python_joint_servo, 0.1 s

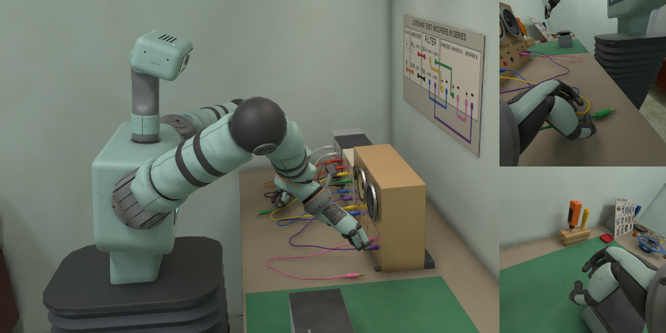R joints 128 58 -122 128 -141 87 -33, 493 -178 995, 38 25 -89, 45 -89 -6, 12, tips 14 23 90, 14 56 92, 5 37 62. L joints 77 74 -126 57 -156 -110 -63, 341 461 826, -65 -14 -75, -21 98 0, 11, tips 14 -23 91, 14 -56 92, 6 -37 62. Torso joints 228. Base. Camera 288 -1239 1562, -1 94 -33, 100 -2 -9
right.servo_j([2.240, 1.015, -2.123, 2.235, -2.462, 1.519, -0.573])
right.gripper.move(0.012)
right.move_thumb(0.014, 0.023, 0.090)
right.move_index(0.014, 0.056, 0.092)
right.move_middle(0.005, 0.037, 0.062)
left.servo_j([1.346, 1.285, -2.201, 0.998, -2.718, -1.924, -1.106])
left.gripper.move(0.011)
left.move_thumb(0.014, -0.023, 0.091)
left.move_index(0.014, -0.056, 0.092)
left.move_middle(0.006, -0.037, 0.062)
torso.move(0.228)
base.move(0.000, 0.000, 0.000)

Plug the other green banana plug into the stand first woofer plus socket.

right.move_thumb(0.014, 0.022, 0.090)
right.move_index(0.014, 0.057, 0.092)
left.servo_j([1.351, 1.326, -2.212, 1.111, -2.808, -1.817, -1.185])
left.gripper.move(0.012)
left.move_thumb(0.014, -0.023, 0.090)
left.move_index(0.014, -0.056, 0.091)
left.move_middle(0.006, -0.037, 0.061)
